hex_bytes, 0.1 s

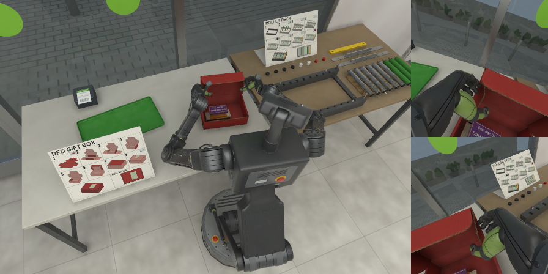R 240 1104 1094, -72 62 32, 40 0 92, 48, tips 15 15 124, 21 82 125, 5 75 125, -12 71 122, -28 73 110. L 27 1105 1050, 53 62 58, 74 0 -68, 46, tips 15 -15 124, 20 -81 124, 4 -72 125, -13 -72 122, -28 -73 110. Base. Camera 1319, 2 83 55, 100 -2 0

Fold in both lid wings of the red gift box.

7AD83F7968FA7EC7442208017A18087F68987FA7FD86980780086A8097FE8677E679F7C97A26FA7F38C121280385E8017FF7897FD8027A38067FB7838007FC79F7EB800800800
